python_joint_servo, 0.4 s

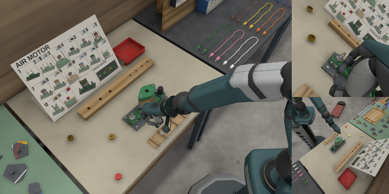R joints 33 17 127 -1 8, 481 -249 93, 5 6 -100, 78 -63 -1, 4, tips 18 32 107, 18 58 109, 7 44 64. Torso joints 630. Base. Camera 514 238 964, -2 -58 -82, -100 3 0
arm.servo_j([0.573, 0.299, 2.219, -0.021, 0.131])
arm.gripper.move(0.004)
arm.move_thumb(0.018, 0.032, 0.107)
arm.move_index(0.018, 0.058, 0.109)
arm.move_middle(0.007, 0.044, 0.064)
torso.move(0.630)
base.move(0.000, 0.000, 0.000)

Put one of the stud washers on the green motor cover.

arm.servo_j([0.655, 0.276, 1.972, 0.262, 0.150])
arm.gripper.move(0.000)
arm.move_thumb(0.018, 0.036, 0.105)
arm.move_index(0.019, 0.054, 0.106)
